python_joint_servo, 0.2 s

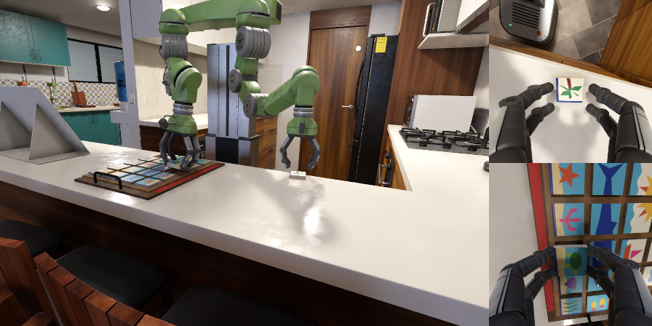R joints -43 20 56 23 130 125 -92, 488 143 1010, 5 -10 -99, 1 -99 10, 46, tips 19 -31 146, 18 32 147, -18 32 146, -18 -31 146. L joints 52 -31 74 69 121 147 -8, 300 476 1006, 0 0 -100, -24 97 0, 53, tips 18 35 146, 18 -34 146, -18 -34 146, -18 34 147. Torso joints 830. Base. Camera 1120 675 1225, -87 -42 -26, -44 90 2
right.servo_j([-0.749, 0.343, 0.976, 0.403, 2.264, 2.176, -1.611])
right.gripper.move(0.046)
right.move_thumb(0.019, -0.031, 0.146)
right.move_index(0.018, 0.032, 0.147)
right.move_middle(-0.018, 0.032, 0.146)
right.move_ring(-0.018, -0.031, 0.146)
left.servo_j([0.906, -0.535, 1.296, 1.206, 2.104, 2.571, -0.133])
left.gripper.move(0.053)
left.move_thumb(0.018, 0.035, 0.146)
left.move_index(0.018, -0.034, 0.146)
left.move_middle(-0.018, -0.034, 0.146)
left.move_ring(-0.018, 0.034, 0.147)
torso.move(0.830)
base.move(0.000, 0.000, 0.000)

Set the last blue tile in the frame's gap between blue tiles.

right.servo_j([-0.747, 0.337, 0.981, 0.405, 2.263, 2.178, -1.613])
right.gripper.move(0.031)
right.move_thumb(0.019, -0.015, 0.142)
right.move_index(0.018, 0.008, 0.140)
right.move_middle(-0.018, 0.008, 0.140)
right.move_ring(-0.018, -0.008, 0.140)
left.servo_j([0.903, -0.539, 1.297, 1.209, 2.103, 2.572, -0.132])
left.move_middle(-0.018, -0.033, 0.146)
